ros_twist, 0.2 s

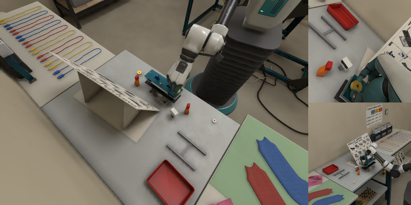R 660 -258 114, 0 0 -100, 99 -13 0, 9, tips 16 29 124, 16 64 125, 6 43 69, -10 40 61, -21 40 55. Base. Camera 1039 -203 630, -45 -20 -87, -44 90 2

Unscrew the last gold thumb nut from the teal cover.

twist: {linear: {x: 0.001, y: 0.001, z: -0.001}, angular: {x: -0.01, y: 0.05, z: 2.11}}
gripper: {position: 0.000}
thumb: {thumb_x: -0.001, thumb_y: 0.015, thumb_z: -0.010}
index: {index_x: -0.003, index_y: -0.014, index_z: -0.006}
middle: {middle_x: 0.000, middle_y: 0.001, middle_z: -0.014}
ring: {ring_x: 0.000, ring_y: 0.000, ring_z: -0.012}
little: {little_x: 0.001, little_y: -0.001, little_z: -0.006}
cmd_vel: {linear: {x: 0.000, y: 0.000}, angular: {z: 0.00}}
